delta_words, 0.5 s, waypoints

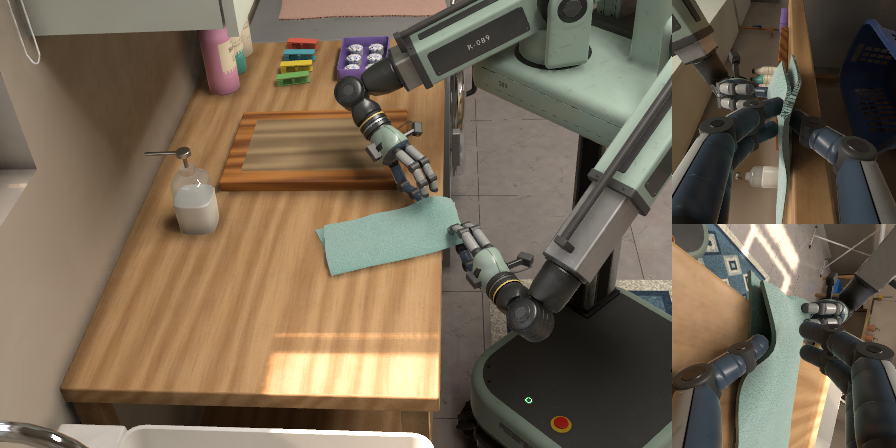R 79 1005 1331, 51 55 -66, 29 -84 -47, 27, tips 0 -23 145, 12 21 146, -12 22 146. L 137 1041 1236, -38 0 93, 0 100 0, 4, tips 0 12 146, 12 -7 148, -12 -11 147. Camera 1051, -6 62 78, 100 9 0

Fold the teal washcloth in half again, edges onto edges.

R left 23 up 24 away 15 tipaway 0 open 1t500499500i500500501m500500500 L right 0 close 4t500489495i500510496m500508497
